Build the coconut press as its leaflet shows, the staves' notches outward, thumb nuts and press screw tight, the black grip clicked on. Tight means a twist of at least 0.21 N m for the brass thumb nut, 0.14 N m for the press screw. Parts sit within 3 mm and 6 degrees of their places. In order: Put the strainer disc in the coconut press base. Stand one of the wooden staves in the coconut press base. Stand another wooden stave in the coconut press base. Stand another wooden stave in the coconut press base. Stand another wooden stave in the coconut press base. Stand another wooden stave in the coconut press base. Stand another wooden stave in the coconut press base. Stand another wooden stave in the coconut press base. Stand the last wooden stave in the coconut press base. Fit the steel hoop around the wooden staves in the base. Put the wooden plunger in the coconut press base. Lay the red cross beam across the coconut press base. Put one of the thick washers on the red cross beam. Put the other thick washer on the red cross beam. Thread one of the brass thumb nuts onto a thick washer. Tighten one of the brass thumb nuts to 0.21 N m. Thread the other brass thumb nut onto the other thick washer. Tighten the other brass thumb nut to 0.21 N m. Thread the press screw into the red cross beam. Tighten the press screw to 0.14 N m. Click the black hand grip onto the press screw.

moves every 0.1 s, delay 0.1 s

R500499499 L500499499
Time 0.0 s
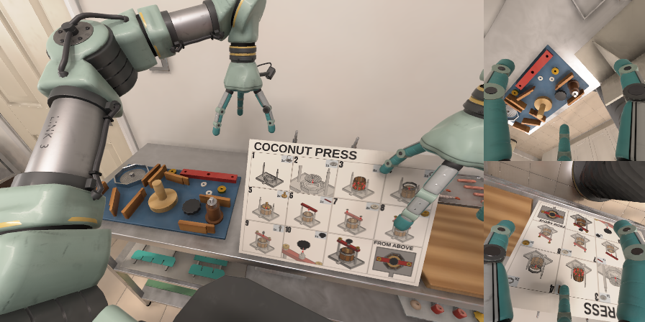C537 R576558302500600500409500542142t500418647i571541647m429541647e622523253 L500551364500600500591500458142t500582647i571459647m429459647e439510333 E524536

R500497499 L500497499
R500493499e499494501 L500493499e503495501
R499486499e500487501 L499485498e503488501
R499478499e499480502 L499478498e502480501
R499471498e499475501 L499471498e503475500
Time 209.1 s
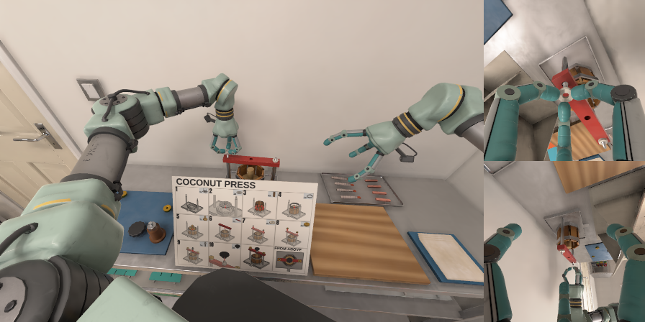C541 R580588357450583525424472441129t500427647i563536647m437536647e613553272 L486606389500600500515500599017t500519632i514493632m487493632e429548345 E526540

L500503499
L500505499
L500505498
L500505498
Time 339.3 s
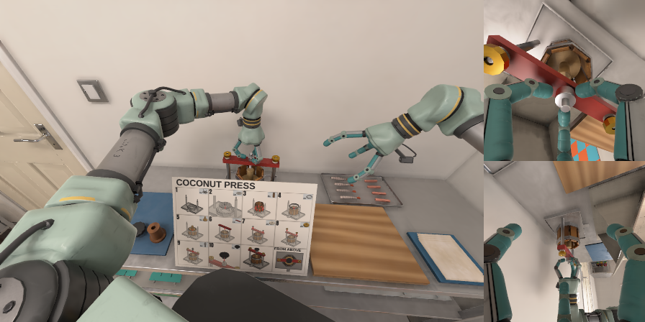C541 R580589357450583525424472441129t500427647i563536647m437536647e613554272 L508612386500600500537500593035t500525633i522487632m478487633e448547347 E526540

L500499499500433500500
L501499499500432500500
L500499499500432500500
L500498499500432500500
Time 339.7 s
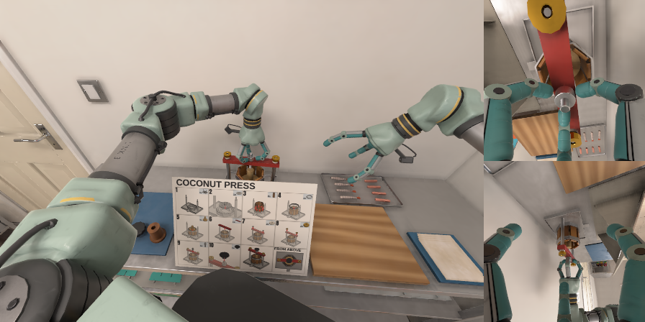C541 R580589357450583525424472441129t500427647i563536647m437536647e613554272 L509612386501600500459500591035t500525633i522487632m478487633e448550347 E526540

L500498498500433500500
L500499498500434500500
L500498499500441500500e507512501
L500498499500451500500
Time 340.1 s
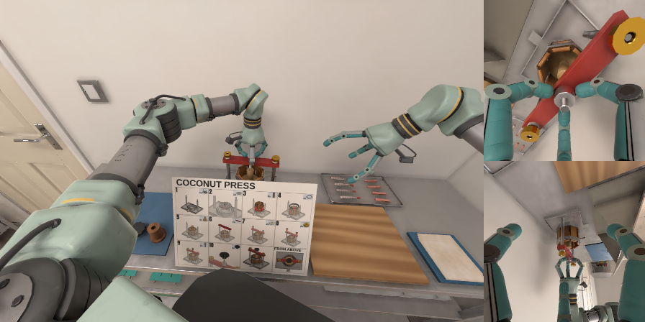C541 R580589357450583525424472441129t500427647i563536647m437536647e613554272 L509612386500600500403500525035t500525633i522487632m478487633e449552347 E526540

L500499499500469500500
L500499498500485500500
hold
hold
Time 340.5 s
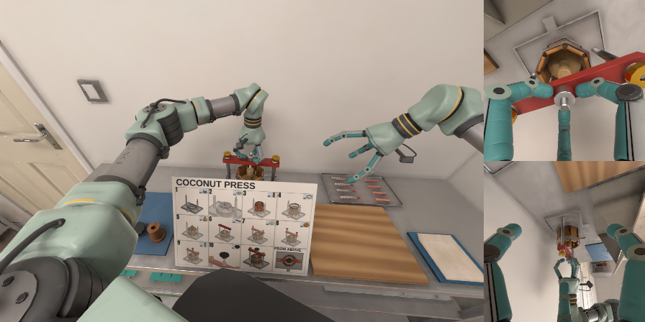C541 R580589357450583525424472441129t500427647i563536647m437536647e613554272 L509612386500600500400500497035t500525633i522487632m478487633e449554347 E526540

L500498498500500500500
Lt500495500i497502501m504502500
L500498499500501500500m505503500
L499498499500504500500t500495500i496503500
L499499499500516500500t500501500i495503500m505503500
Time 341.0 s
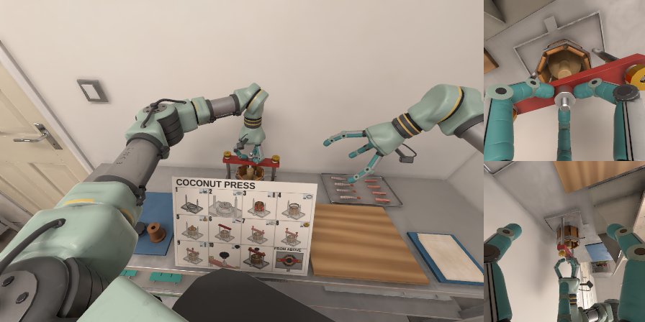C541 R580589357450583525424472441129t500427647i563536647m437536647e613554272 L509612386500600500400500498027t500521633i519489633m481489633e449554348 E526540

L499499498500529500500i495503500
L500499498500545500500t500498498i496502497m504502497
L499499497500556500500t500492495i490506492m510506492
L499499498500563500500t500487493i484510487m517509487
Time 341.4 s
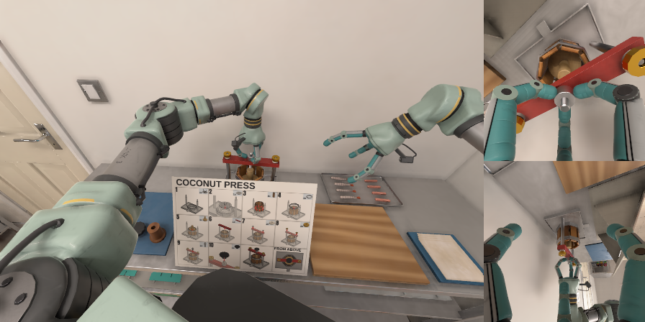C541 R580589357450583525424472441129t500427647i563536647m437536647e613554272 L509612386500600500406500535023t500521632i516490633m483491633e449552347 E526540

L498498498500566500500t500487493i483510487m518509487
L499497498500567500500t500488493
L499497497500567500500
L499497498500567500500
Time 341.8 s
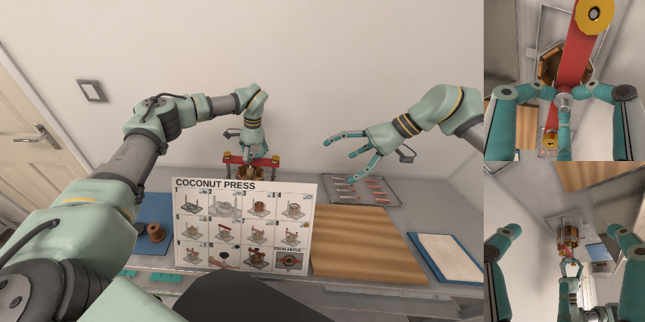C541 R580589357450583525424472441129t500427647i563536647m437536647e613554272 L509612386500600500468500595022t500519632i516490632m484491632e449549347 E526540

L498498498500566499500
L498498498500566499500
L498498498500566500500
L498498498500567500500
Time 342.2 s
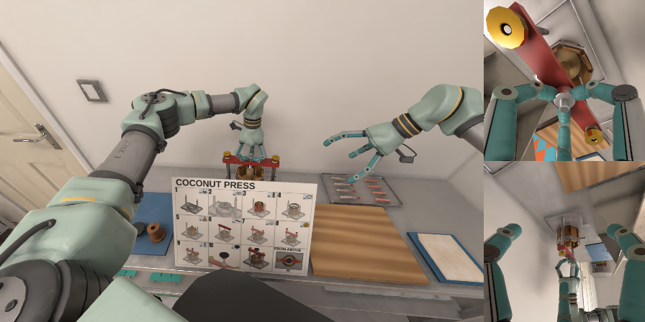C541 R580589357450583525424472441129t500427647i563536647m437536647e613554272 L509612386500600500536500593022t500520632i516490632m484491632e449547347 E526540

L498498498500567500500
L498498499500567500500
L499498499500565500500
L499498499500558500500
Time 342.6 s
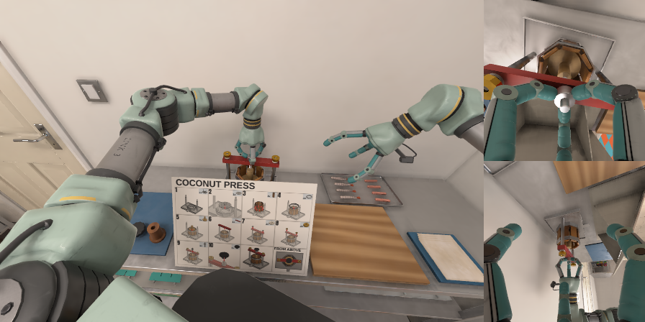C541 R580589357450583525424472441129t500427647i563536647m437536647e613554272 L508612386500600500596500529021t500520632i516490632m484491632e449544347 E526540

L499498499500550500500
L499498499500543500500
L499498499500539500500
L499498499500537500500
